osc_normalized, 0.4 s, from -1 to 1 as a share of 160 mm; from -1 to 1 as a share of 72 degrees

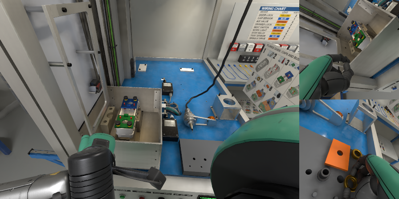R 90 -614 839, 6 5 -100, 60 -80 0, 17, tips 17 25 106, 17 68 108, 6 45 63, -10 43 56, -22 42 50. L 319 -63 1073, 26 25 -93, -83 55 -9, 0, tips 33 -78 95, 29 -110 121, 5 -40 64, -10 -37 59, -22 -38 54. Base. Head -36 36. Camera 83 -51 1437, 65 -47 -60, -58 -81 2

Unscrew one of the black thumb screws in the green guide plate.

[-0.002, -0.003, 0.097, 0.000, 0.000, 0.000, 0.55, 0.000, -0.036, 0.004, -0.003, 0.040, 0.006, 0.000, 0.000, 0.000, 0.000, 0.000, 0.000, 0.000, 0.000, 0.000, 0.000, 0.000, 0.000, 0.000, 0.000, 0.000, 1.00, 0.000, 0.000, 0.000, 0.000, 0.000, 0.000, 0.000, 0.000, 0.000, 0.000, 0.000, 0.000, 0.000, 0.000, 0.000, 0.000, 0.000, 0.000, 0.000, 0.000]
